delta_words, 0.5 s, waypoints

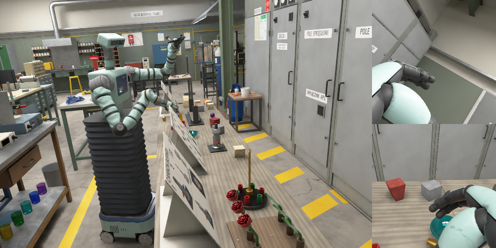R -129 447 1748, 27 77 58, 91 -1 -42, 64, tips 13 1 105, 21 77 106, 6 78 106. L -70 -12 1842, -33 -9 -94, -90 33 28, 81, tips 13 10 103, 20 -89 104, 5 -89 105. Base. Camera 629, -2 30 95, 100 8 0

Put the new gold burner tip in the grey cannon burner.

R right 40 down 45 near 16 tipnear 21 ccw 32 tipleft 3 open 3t500499500i499503500m500501500 L right 0t500500500i500500500m500500500
